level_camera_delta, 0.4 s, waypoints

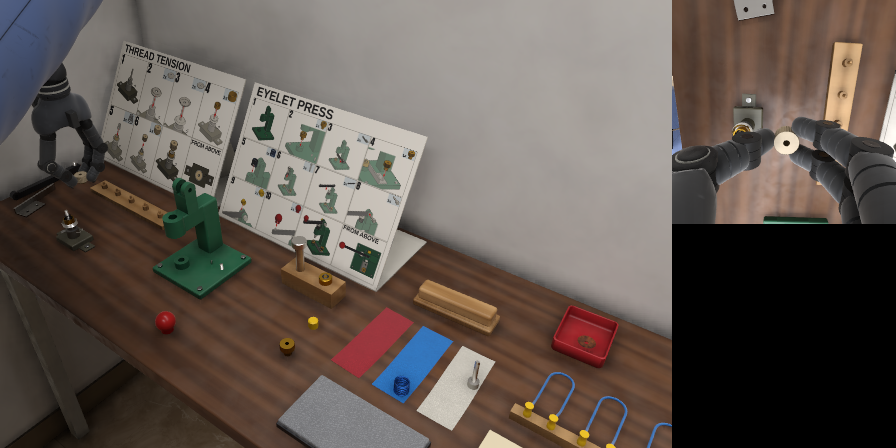R -534 636 1062, 0 100 1, 61 -1 79, 14, tips 0 -20 176, 15 17 179, -15 17 178. Base. Camera 763, 0 58 81, 100 0 0

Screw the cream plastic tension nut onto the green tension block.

R489502461499493500486t500506498i500493498m500496499 B500500500
